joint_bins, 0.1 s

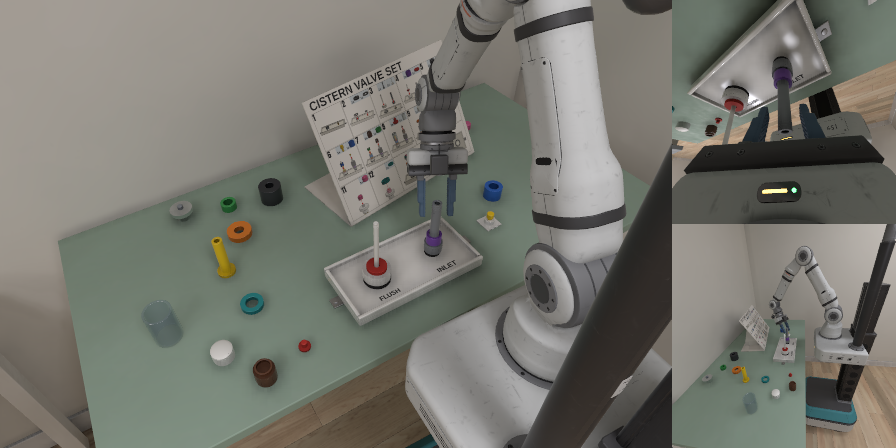R joints 8 27 123 11 59 11, 391 -10 936, -44 23 -87, -46 -89 0, 43. Torso joints 520. Base. Camera -195 442 1627, 66 -27 -70, -43 -90 -7

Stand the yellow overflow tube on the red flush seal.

123 121 125 127 135 131 101 128 128 128 128
